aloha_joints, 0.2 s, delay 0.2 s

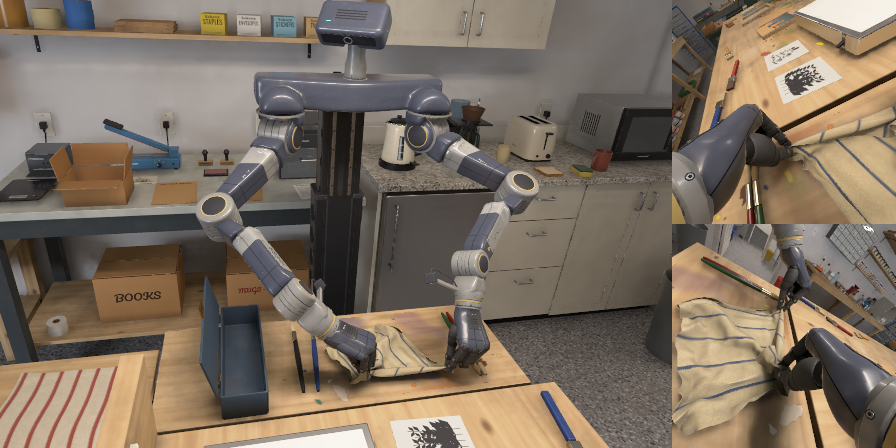R joints 35 62 -91 57 114 -48 -66, 568 -80 33, 0 21 -98, 36 91 19, 0, tips 15 42 124, 16 56 127, 7 45 63, -10 43 56, -22 42 51. L joints 38 68 -105 76 45 -37 65, 596 116 33, 0 -26 -97, -100 1 0, 0, tips 14 -39 125, 17 -51 126, 6 -45 63, -10 -43 56, -22 -42 51. Torso joints 665. Base. Camera 1336 -342 777, -87 21 -44, 21 98 5
[0.667, 1.184, -1.837, 1.329, 0.779, -0.643, 1.134, 0.00, 0.014, -0.039, 0.125, 0.017, -0.051, 0.126, 0.006, -0.045, 0.063, -0.010, -0.043, 0.056, -0.022, -0.042, 0.051, 0.606, 1.077, -1.596, 1.001, 1.985, -0.832, -1.157, 0.00, 0.015, 0.042, 0.124, 0.016, 0.056, 0.127, 0.007, 0.045, 0.063, -0.010, 0.043, 0.056, -0.022, 0.042, 0.051, 0.665, 0.000, 0.000, 0.000]

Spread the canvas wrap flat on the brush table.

[0.667, 1.184, -1.836, 1.330, 0.780, -0.644, 1.133, 0.00, 0.016, -0.055, 0.120, 0.018, -0.038, 0.121, 0.006, -0.045, 0.063, -0.011, -0.043, 0.055, -0.022, -0.042, 0.051, 0.588, 1.071, -1.578, 0.959, 1.993, -0.846, -1.186, 0.00, 0.016, 0.048, 0.122, 0.018, 0.044, 0.123, 0.007, 0.045, 0.066, -0.010, 0.043, 0.058, -0.022, 0.041, 0.052, 0.665, 0.000, 0.000, 0.000]
